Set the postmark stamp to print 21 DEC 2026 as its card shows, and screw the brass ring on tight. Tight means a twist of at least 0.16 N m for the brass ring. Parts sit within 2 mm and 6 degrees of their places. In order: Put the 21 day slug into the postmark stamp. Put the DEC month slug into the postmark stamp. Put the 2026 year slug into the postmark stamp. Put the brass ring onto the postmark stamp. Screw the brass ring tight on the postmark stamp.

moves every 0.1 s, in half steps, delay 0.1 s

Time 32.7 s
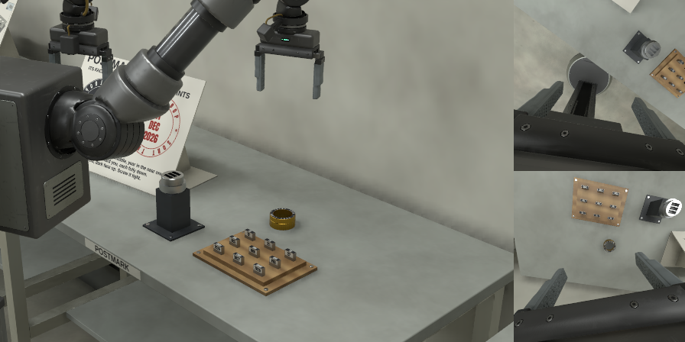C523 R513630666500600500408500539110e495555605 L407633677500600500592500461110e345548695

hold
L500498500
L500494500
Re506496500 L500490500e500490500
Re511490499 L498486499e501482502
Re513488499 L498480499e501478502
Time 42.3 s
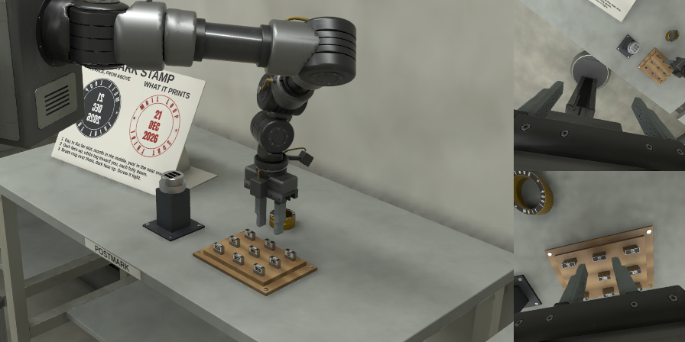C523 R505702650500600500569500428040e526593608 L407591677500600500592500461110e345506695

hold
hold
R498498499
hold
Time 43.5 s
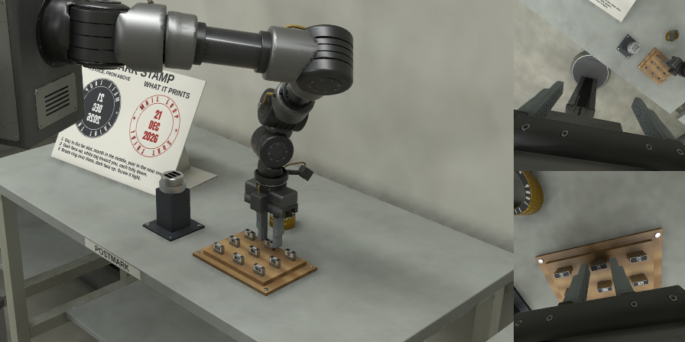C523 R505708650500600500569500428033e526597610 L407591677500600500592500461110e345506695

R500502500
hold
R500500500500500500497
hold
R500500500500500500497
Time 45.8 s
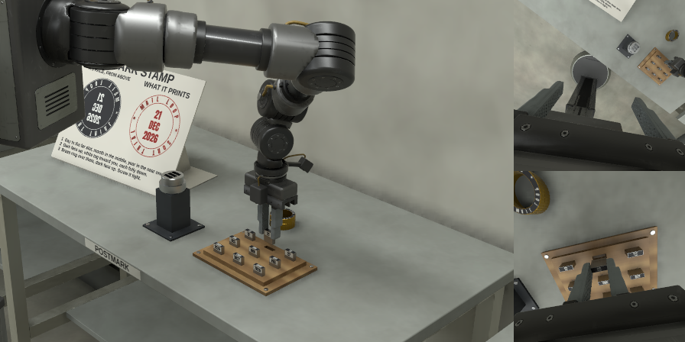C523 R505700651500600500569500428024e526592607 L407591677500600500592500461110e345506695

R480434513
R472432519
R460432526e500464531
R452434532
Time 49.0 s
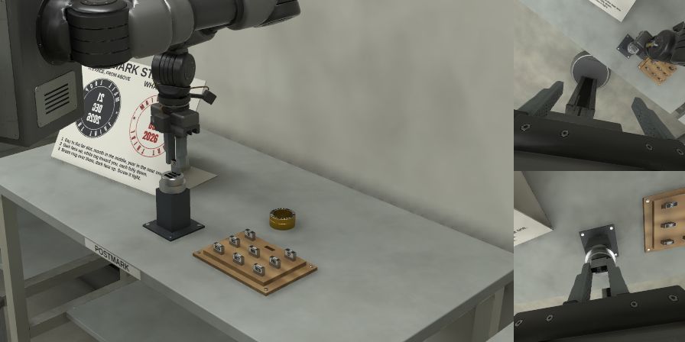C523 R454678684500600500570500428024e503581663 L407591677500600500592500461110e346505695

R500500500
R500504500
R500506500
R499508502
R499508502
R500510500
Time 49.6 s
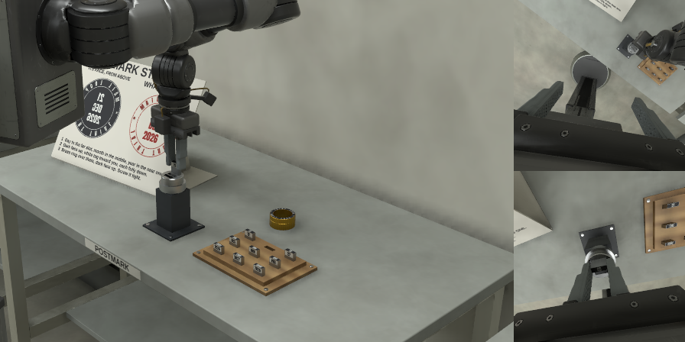C523 R454680684500600500570500428024e503582663 L407591677500600500592500461110e346505695

R500510500
R500508500
R500508500
R500508500
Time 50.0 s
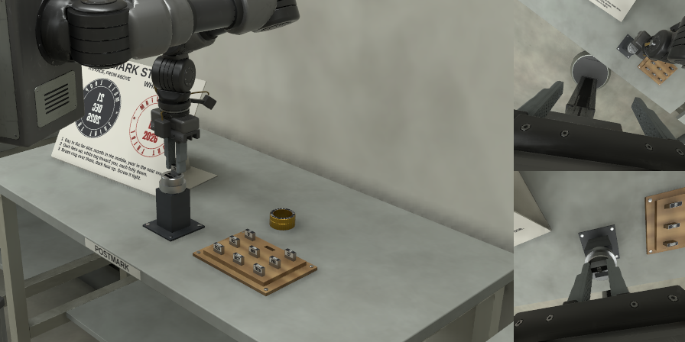C523 R454681684500600500570500428024e503584663 L407591677500600500592500461110e346505695

R500508500
hold
R499502502
hold
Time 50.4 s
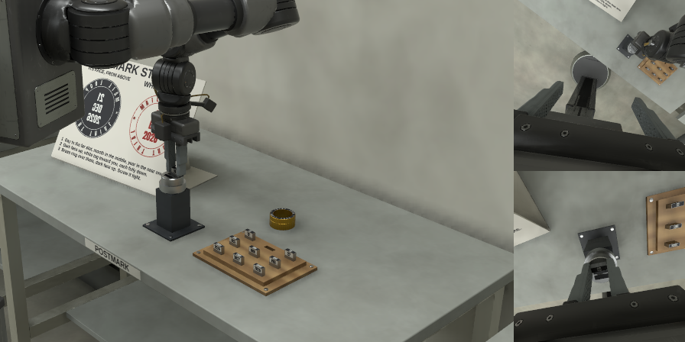C523 R454683684500600500570500428024e503585663 L407591677500600500592500461110e346505695

hold
R500504500
hold
hold
R500502500
R500500500500502500516
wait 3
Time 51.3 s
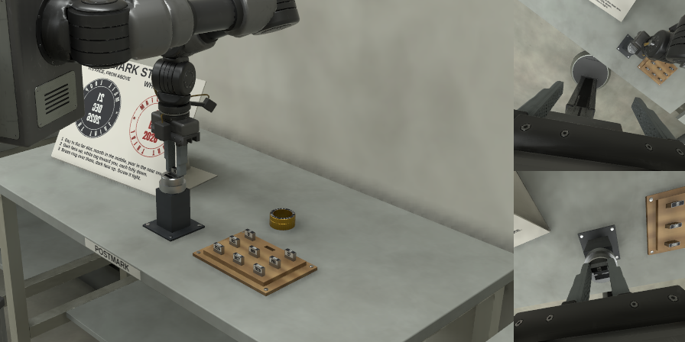C523 R454683684500600500569500428041e503585664 L407591677500600500592500461110e346505695

hold
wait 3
R500490500
R501480498
R506472493
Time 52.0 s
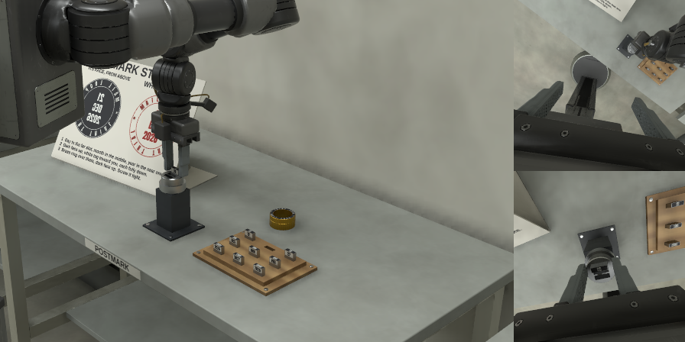C523 R454682684500600500569500428040e503583663 L407591677500600500592500461110e346505695

R512468487
R523470477
R531476469
R540486461e533482455
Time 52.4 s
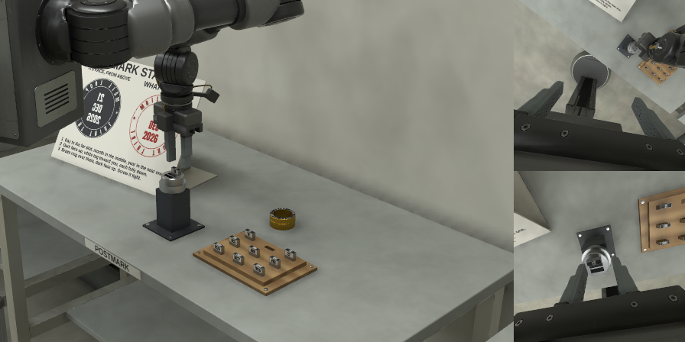C523 R457675681500600500569500428040e508579658 L407591677500600500592500461110e346505695

R545492456
R548500453
R551504452
R551510450
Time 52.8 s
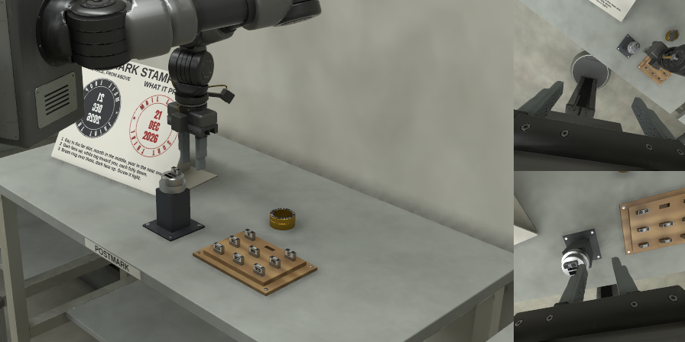C523 R467674672500600500569500428040e515578646 L407591677500600500592500461110e345506695

R554512446
R554518446
R552524446
R549534451
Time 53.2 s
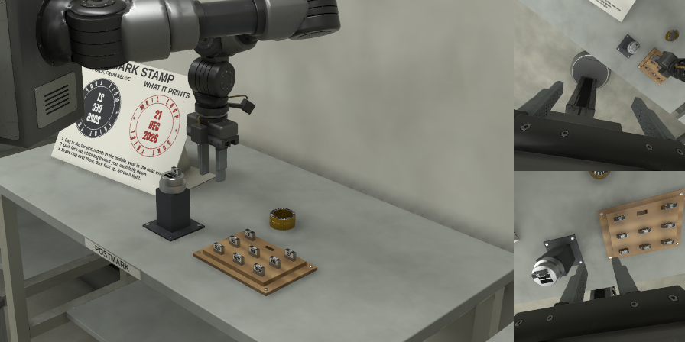C523 R477677661500600500569500428040e523581629 L407591677500600500592500461110e345506695

R545542458e520524435
R533552470e509526459
R520560481e506532477
R508562492e499536498
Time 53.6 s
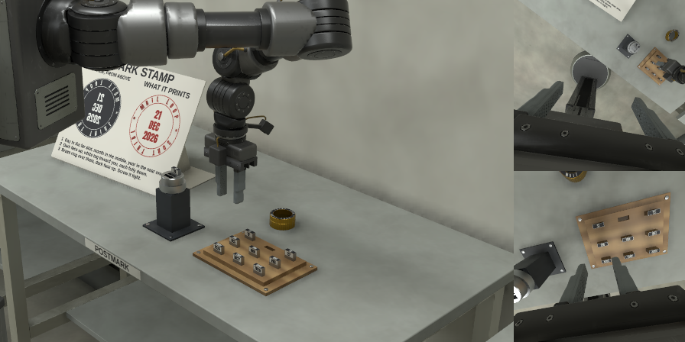C523 R485687653500600500569500428040e525587619 L407591676500600500592500461110e345506695

R502564499e496538507
R499558502
R498554499
R498546499
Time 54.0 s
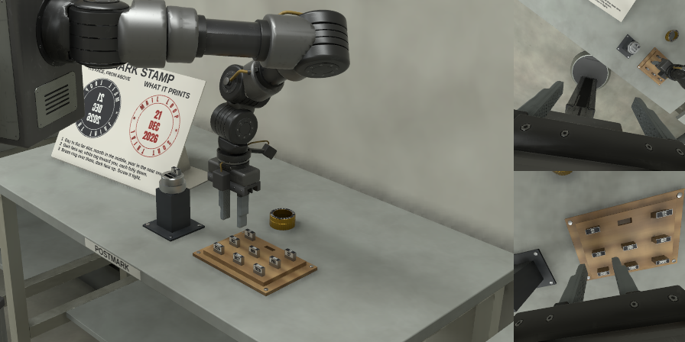C523 R486700653500600499569500428040e524595621 L407591677500600500592500461110e345506695

R498540499
R500532500
R500524500
R500514500
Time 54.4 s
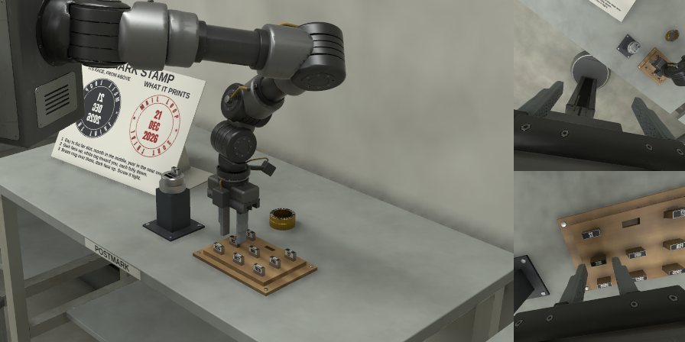C523 R486708652500600499569500428040e523599622 L407591677500600500592500461110e345506695

hold
hold
hold
R499498502500500500497
hold
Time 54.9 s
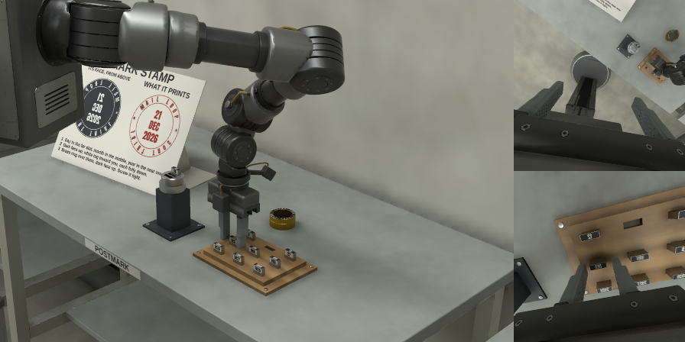C523 R486709652500600500569500428040e523600622 L407591677500600500592500461110e345506695

hold
R498500499500500500497
hold
hold
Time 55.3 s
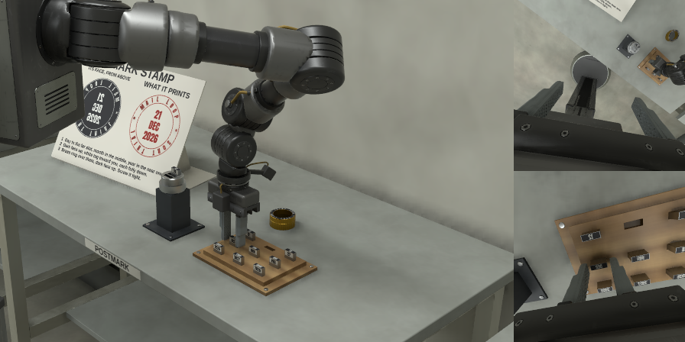C523 R486709653500600500569500428034e523600622 L407591677500600500592500461110e345506695

R500500500500500500497
hold
R500500500500500500497
hold
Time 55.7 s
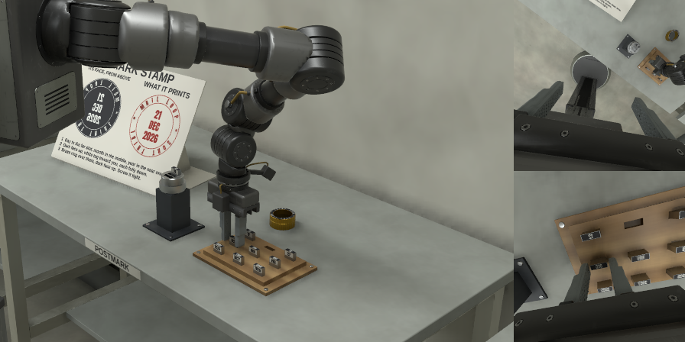C523 R486709653500600500569500428028e523600622 L407591677500600500592500461110e345506695

R500500500500500500497
hold
R500500500500500500497
hold
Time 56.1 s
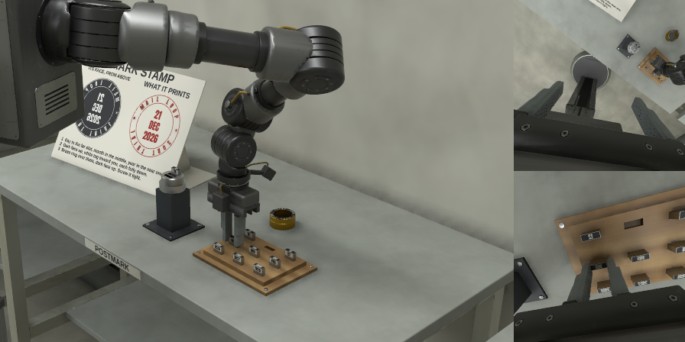C523 R486709653500600500569500428025e523600622 L407591677500600500592500461110e345506695

R500500500500500500497
hold
R500500500500500500497
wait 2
R498490499
R498480499
R499472502
R499466502
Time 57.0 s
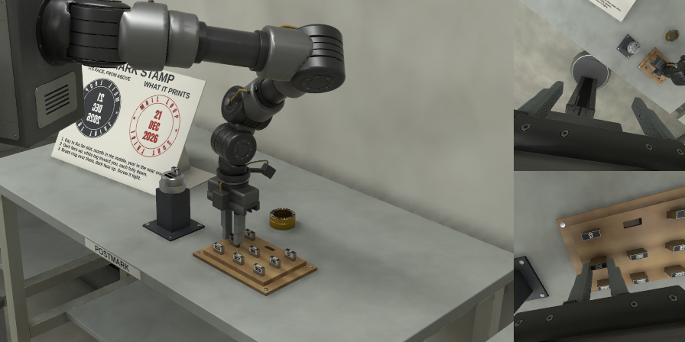C523 R486706653500600500569500428024e523598622 L407591677500600500592500461110e345506695

R500458500
R498454499e505470495
R498450499e507462496
R500444500
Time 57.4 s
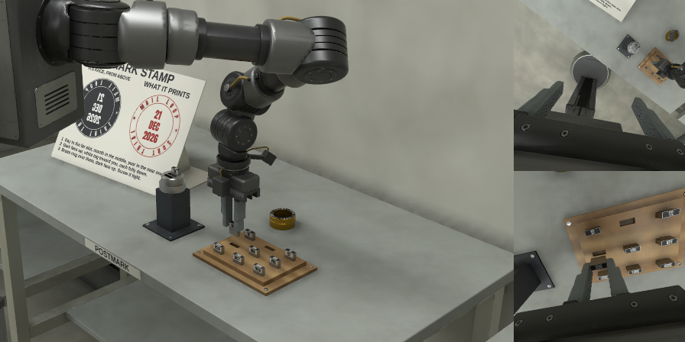C523 R486698653500600500569500428024e525592620 L407591677500600500592500461110e345506695

R500438500
R498436501
R487436509
R476440518
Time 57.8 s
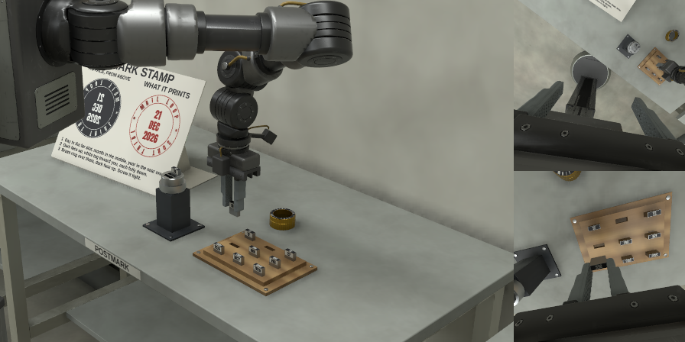C523 R486685653500600500569500428024e525585619 L407591677500600500592500461110e345506695

R465446530
R454454537
R449462542
R447468543e470470579
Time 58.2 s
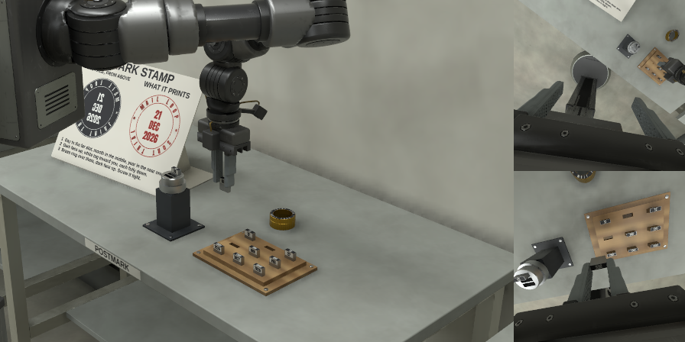C523 R478675659500600500569500428024e522579630 L407591677500600500592500461110e345506695

R444474545
R444478545
R444482545
R444482545
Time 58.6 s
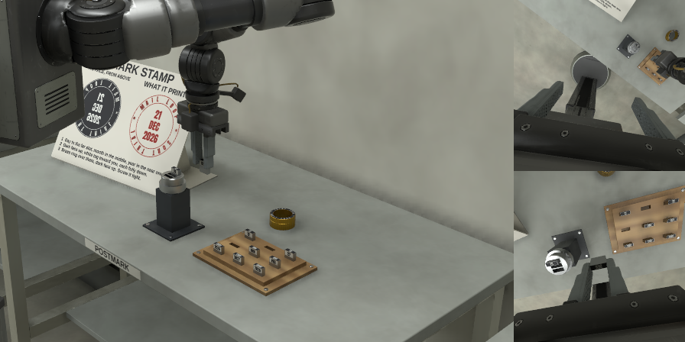C523 R467669668500600500569500428024e515574646 L407591677500600500592500461110e345506695

R447486543
R447488541
R453496537e458490553
R456504533
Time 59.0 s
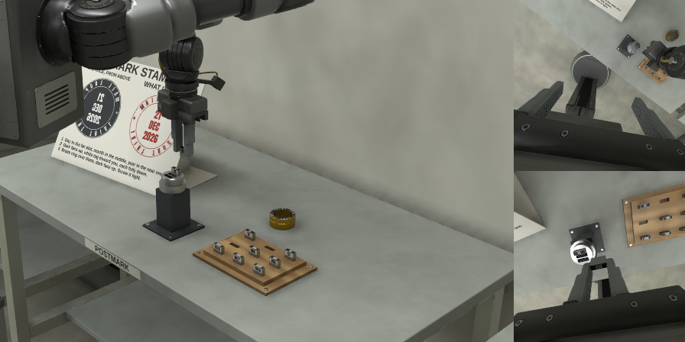C523 R456667677500600500569500428024e506572659 L407591677500600500592500461110e345506695

R471522523
R487536511
R497540503
R500536500
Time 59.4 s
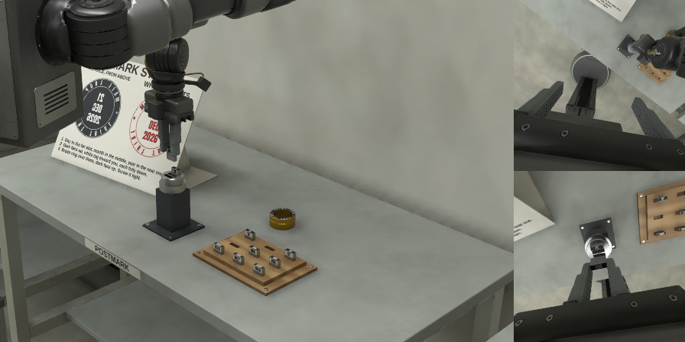C523 R451672682500600499569500428024e502577664 L407591677500600500592500461110e345506695

R500530500
R500522500
R499512502
hold
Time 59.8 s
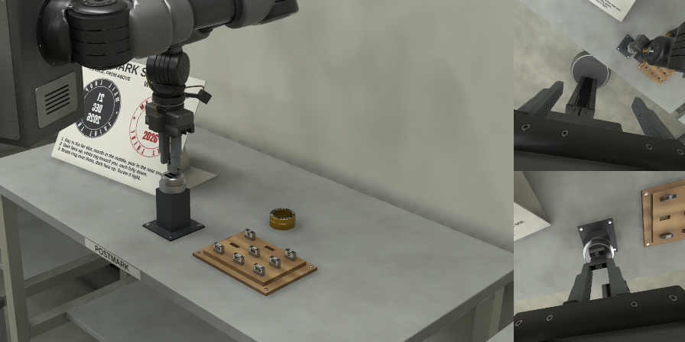C523 R451678682500600500569500428024e502581664 L407591677500600500592500461110e345506695

hold
hold
R499500498
hold
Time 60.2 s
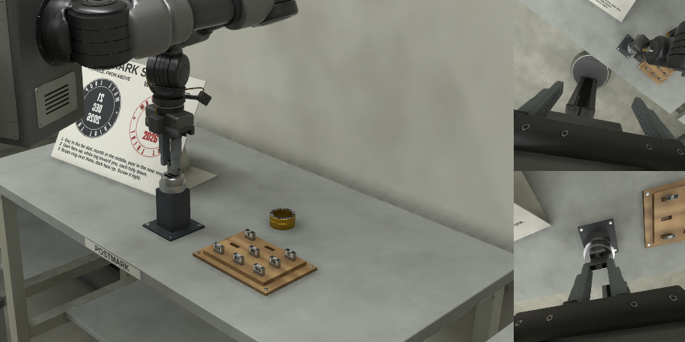C523 R451678682500600500569500428024e502581664 L407591677500600500592500461110e345506695

R499502498
R500504500
R500506500
R500506500
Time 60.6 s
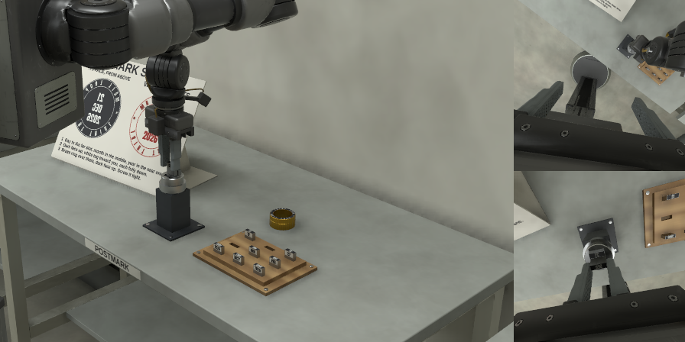C523 R451679682500600500569500428024e502582664 L407591677500600500592500461110e345506695

R500508500
R498510499
R498510499
R500510500
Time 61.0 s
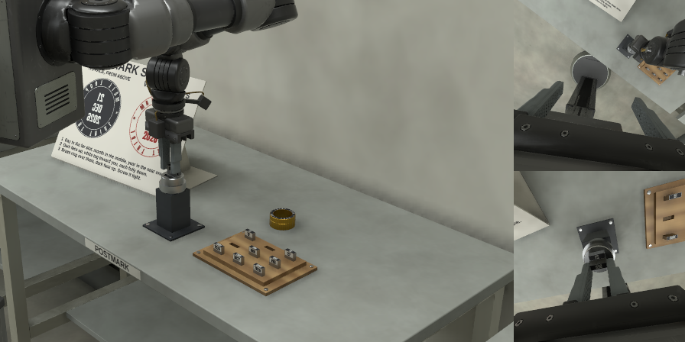C523 R451681682500600500569500428024e502583665 L407591677500600500592500461110e345506695

R501510498
R500508500
R500506500
R500504500
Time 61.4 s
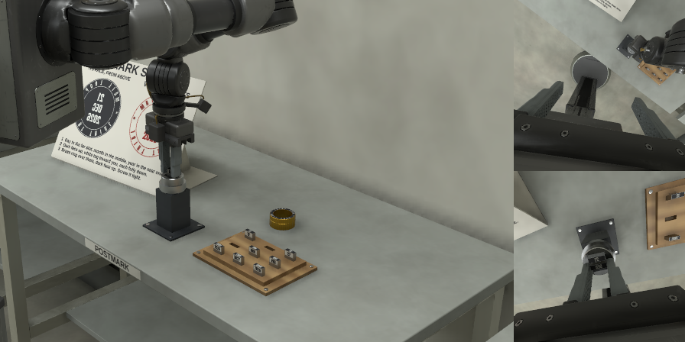C523 R451683682500600500569500428024e502585665 L407591677500600500592500461110e345506695

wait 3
R500500500
R500500500500500500516
hold
hold
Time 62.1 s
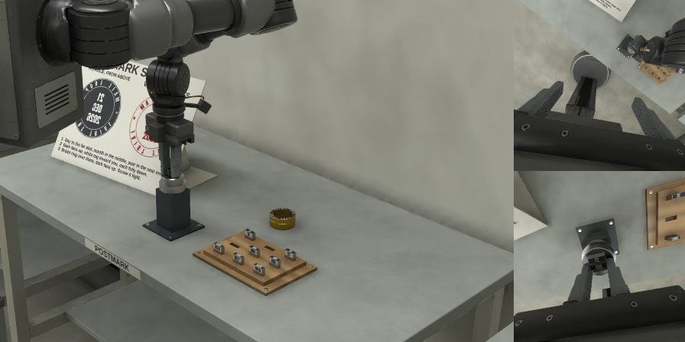C523 R451683682500600500569500428034e502585665 L407591677500600500592500461110e345506695

hold
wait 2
R498488499
R499478498
R501468498
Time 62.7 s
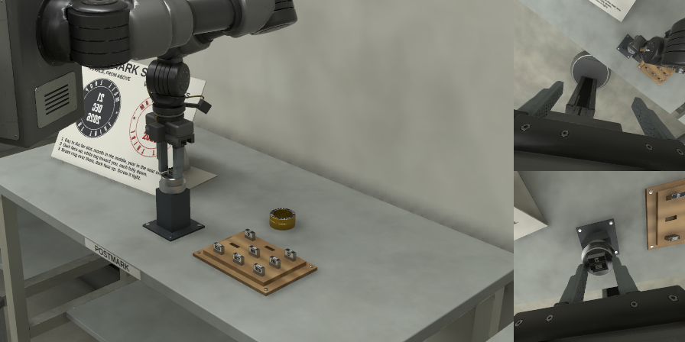C523 R451681682500600500569500428040e502583665 L407591677500600500592500461110e345506695

R506464493
R517472482e515470481
R529486464
R540498453
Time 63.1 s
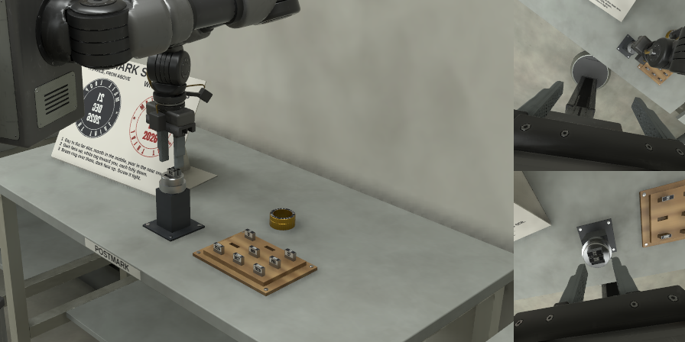C523 R453675679500600500569500428040e505578661 L407591677500600500592500461110e345505695

R546504446
R549506443
R548508441
R550510439
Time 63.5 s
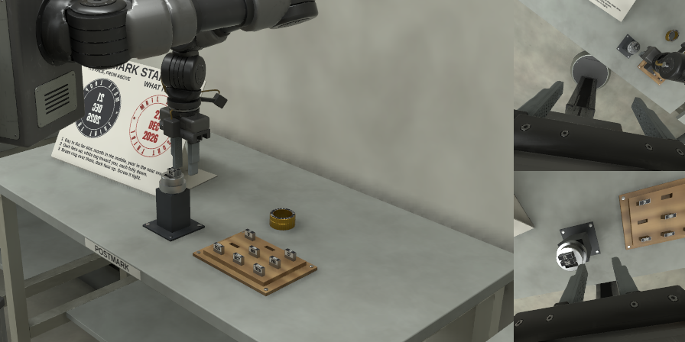C523 R463676668500600500569500428040e514580648 L408591677500600500592500461110e346505695

R553512436
R554512434
R556514432
R557516431
